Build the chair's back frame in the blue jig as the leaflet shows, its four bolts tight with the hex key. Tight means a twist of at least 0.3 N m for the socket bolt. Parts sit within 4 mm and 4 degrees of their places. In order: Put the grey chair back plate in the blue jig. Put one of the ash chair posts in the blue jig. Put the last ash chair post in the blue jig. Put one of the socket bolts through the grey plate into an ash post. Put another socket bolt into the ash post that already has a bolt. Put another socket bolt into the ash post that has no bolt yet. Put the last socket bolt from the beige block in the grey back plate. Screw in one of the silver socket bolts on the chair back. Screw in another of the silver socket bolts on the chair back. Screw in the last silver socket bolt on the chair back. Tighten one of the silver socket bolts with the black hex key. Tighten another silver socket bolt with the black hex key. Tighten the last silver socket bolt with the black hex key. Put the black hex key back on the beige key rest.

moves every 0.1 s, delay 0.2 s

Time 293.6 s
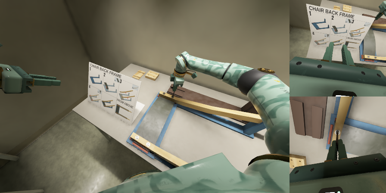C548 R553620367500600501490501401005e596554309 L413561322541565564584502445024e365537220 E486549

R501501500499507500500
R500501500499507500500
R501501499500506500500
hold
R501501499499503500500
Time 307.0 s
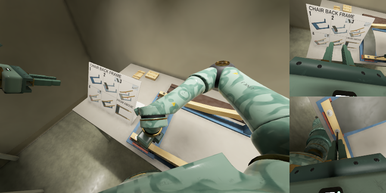C548 R507617282500600500564500577005e569552318 L413561322541565564584502445024e365537220 E486549

R500504500
R500504500
R500505500
hold
hold
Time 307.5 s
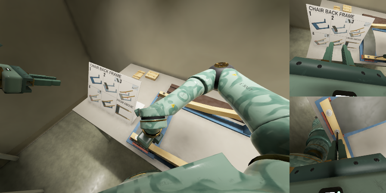C548 R507619283500600501564499577005e569553318 L412561322540565564584502445024e365537220 E486549

R500502500
R500499500
R499498499
R499499499
R500501499
R500502499
R500503500
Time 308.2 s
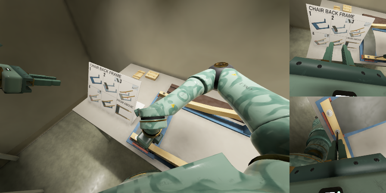C548 R507619282500600500564499577005e569553318 L413561322541565564584502445024e365537220 E486549

R500503500
hold
hold
hold
R500500499500505500500
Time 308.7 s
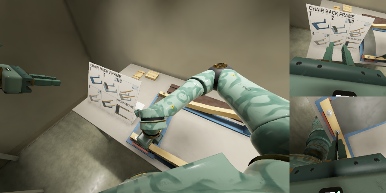C548 R507620282500600500564499577005e569554318 L413561322541565564584502445024e365537220 E486549

R500500499500511500500
R499500499500514500500
R499500499500514500500
R499500499500514500500
R499500499500514500500
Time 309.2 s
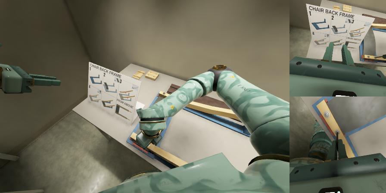C548 R507620282501600500576499565005e568556317 L412561322540565564584502445024e365537220 E486549

R499500500500514500500
R499500500500514500500
R499500500500511500500
R500500499501508500500
R500500499501507500500
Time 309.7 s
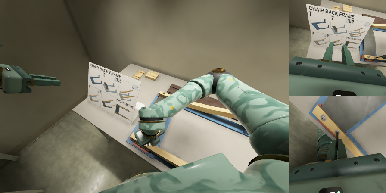C548 R506620282501600500588500547005e569559316 L412561322540565564584502445024e364537220 E486549

R500500500500506500500
R500500500500506500500
R499500499501506499500
R499500500501506499500
R500500500500506500500
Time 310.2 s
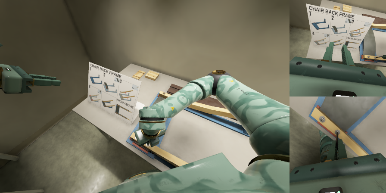C548 R506620282500600500592499538006e569560316 L412561322540565564584502445024e364537220 E486549

R500500500500507500500
R499500500501507499500
R499500500501507499500
R500500499501506500500
R500500500500498500500
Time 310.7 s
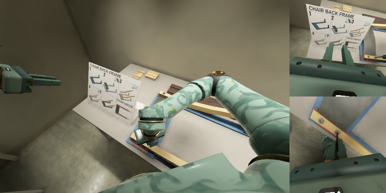C548 R506620282500600500595500531006e569561316 L412561322540565564584502445024e364537220 E486549

hold
hold
hold
hold
R500500500500497500500
R500499500500493500500
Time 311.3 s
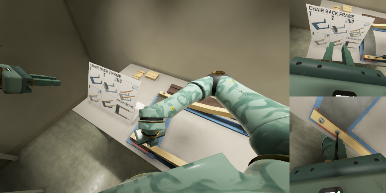C548 R506620282500600500594500534006e570561316 L413561322540565564584502445024e365537220 E486549

R501499500500490500500
R501500499500490500517
hold
R500499499500498500500
R500499500
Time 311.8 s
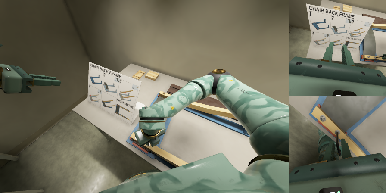C548 R506620282500600500589500546022e569559316 L413561322541565564584502445024e365537220 E486549

R500500500500500500522
hold
hold
hold
R500500500499501501500
R501501499494508503500
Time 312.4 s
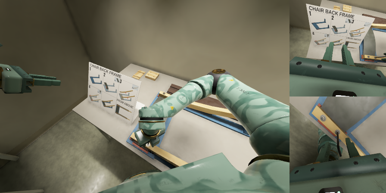C548 R506620282500600500588500547044e569559316 L413561322541565564584502445024e365537220 E486549

R501502498488515504500
R501503497484520506500
R501503497482523507500
R500503498481524507500
R500503498480524507500
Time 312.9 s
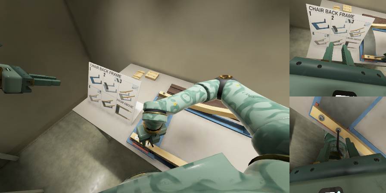C548 R507621281489597479597515519044e582567310 L413561322541565564584502445024e365537220 E486549

R500502498480524507500
R499502499481524507500
R499502499481524507500
R499501500481524507500
R499501501481524507500
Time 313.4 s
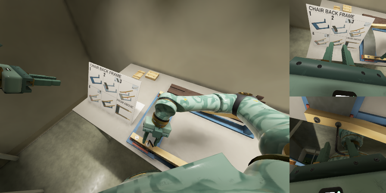C548 R506623280463582457592525468044e599577297 L413561322541565564584502445024e365537220 E486549

R499501501481524508500
R499501501481523508500
R499501502482523507500
R499500502483521506500
R500500502486518505500
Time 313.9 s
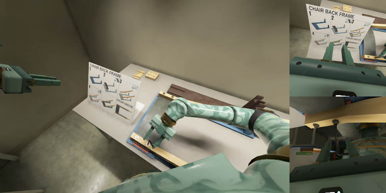C548 R506623281434560455565516426044e610582283 L412561322541565564584502445024e364537220 E486549

R500500501492511504500
R500500501497504502500
hold
hold
R500500499
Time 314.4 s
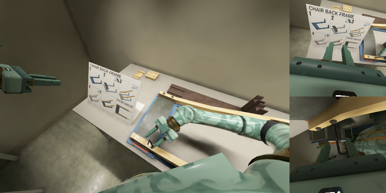C548 R506624282423550460550508414044e613583277 L412561322541565564584502445024e365537220 E486549

hold
hold
R499500499
hold
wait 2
R501499500500501500485
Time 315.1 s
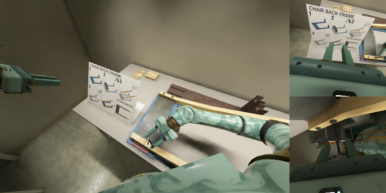C548 R505624282423550460550508414044e613583277 L413561322541565564584502445024e365537220 E486549

R501500500500502500472
R500500499501503500500
hold
hold
R500500500500501500500
R500500500500501500484
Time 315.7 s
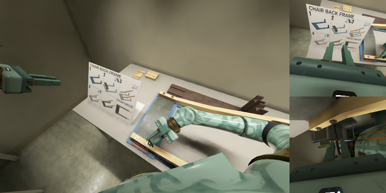C548 R506624282422551463548509413016e614583276 L413561322541565564584502445024e365537220 E486549

hold
hold
hold
R500500500499500499500
R500500501497500498500
R500500502495500497500
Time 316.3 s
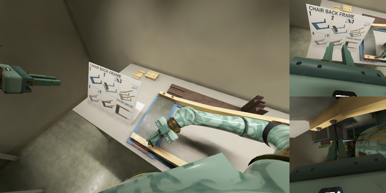C548 R505624282422551463547509412006e614583276 L413561322541565564584502445024e365537220 E486549

R499500502494500497500
R500500501496500498500
R500500500498500499500
hold
hold
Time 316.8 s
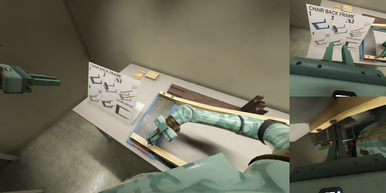C548 R505624283424551460547500412006e612583277 L413561322541565564584502445024e365537220 E486549

hold
R500499500500500499500
R500498500500501499500
R500496500
R500495499
R500495499
R500496500
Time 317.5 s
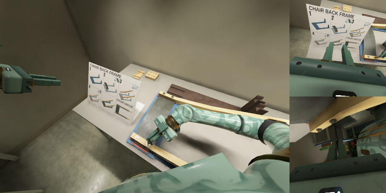C548 R505623283424552460546500411006e613583278 L413561322541565564584502445024e365537220 E486549

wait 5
R500500500
hold
hold
R500491502499501500500
R500483505
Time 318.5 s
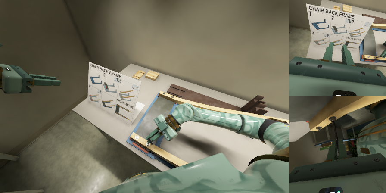C548 R505622283424551460546500411006e613583278 L413561322540565564584502445024e365537220 E486549

R501481512498503499500
R502484521499505497500
R505490536502505492500
R509496549507504487500
R512501556511502483500
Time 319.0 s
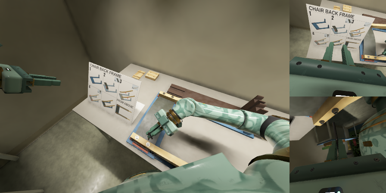C548 R505614290424554464541497409006e613579282 L413561322540565564584502445024e365537220 E486549

R514505559514500480500
R516508560515498478500
R518510562516496477500
R520512562517495476500
R522512561518493475500
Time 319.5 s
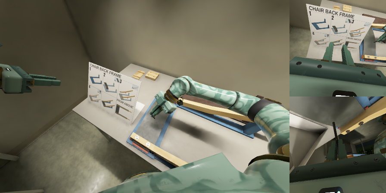C548 R514617324450584480542504409006e603570298 L412561322540565564584502445024e365537220 E486549

R524512561519492473500
R525511560519491473500
R523509552516492477500
R520508542513493481500
R517507534512493484500
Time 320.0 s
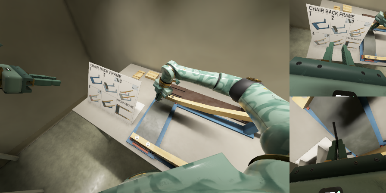C548 R525622352489599502556508418006e589560311 L413561322540565564584502445024e365537220 E486549

R515506528511493486500
R515505527510494486500
R514504525509495487500
R509502516506496492500
hold
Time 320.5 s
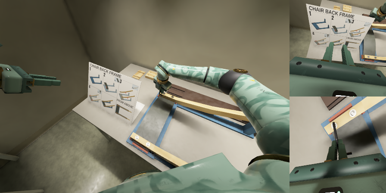C548 R534625369516596521567506426006e580557315 L413561322540565564584502445024e365537220 E486549

hold
hold
hold
hold
hold
B502501501
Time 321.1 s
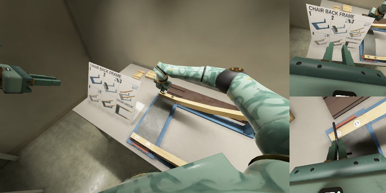C548 R535626372519595525569505428006e580557315 L413561322541565564584502445024e365537220 E486549

B505503503
B508504505
B510505506
B513506507
B515507508
